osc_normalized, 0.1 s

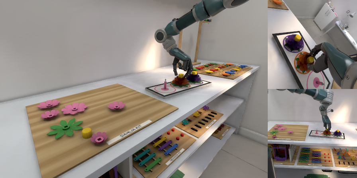R 309 -577 78, 0 0 -100, -99 -13 0, 36, tips 15 21 125, 24 72 126, 7 72 125, -10 41 65, -21 38 58. Base. Camera 100 158 261, 54 -77 -35, -82 -57 -2

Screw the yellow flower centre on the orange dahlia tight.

[0.000, 0.000, 0.000, 0.003, 0.003, 0.114, 0.26, 0.000, 0.000, 0.000, 0.000, 0.000, 0.000, 0.000, 0.000, 0.000, 0.000, 0.000, 0.000, 0.000, 0.006, 0.003, 0.000, 0.000, 0.000]
